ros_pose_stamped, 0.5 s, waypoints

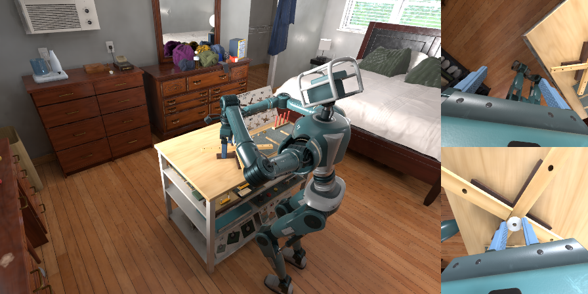R 517 -55 115, 0 0 -100, 100 -2 0, 31. L 309 382 387, 0 0 -100, 39 -92 0, 110. Base. Camera -181 1126 978, 48 -68 -55, -81 -59 3
right_pose: {position: {x: 0.5166, y: -0.0546, z: 0.1155}, orientation: {x: -0.713, y: -0.701, z: 0.001, w: 0.003}}
right_gripper: {position: 0.0307}
left_pose: {position: {x: 0.3092, y: 0.3816, z: 0.3871}, orientation: {x: 0.980, y: 0.199, z: -0.001, w: 0.001}}
left_gripper: {position: 0.1100}
base: {forward: 0.0000, left: 0.0000, turn_left: 0.000}

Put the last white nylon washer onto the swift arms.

right_pose: {position: {x: 0.5159, y: -0.0577, z: 0.1082}, orientation: {x: -0.713, y: -0.701, z: 0.001, w: 0.002}}
right_gripper: {position: 0.0003}
left_pose: {position: {x: 0.3093, y: 0.3816, z: 0.3870}, orientation: {x: 0.980, y: 0.199, z: -0.001, w: 0.001}}
base: {forward: 0.0000, left: 0.0002, turn_left: 0.000}
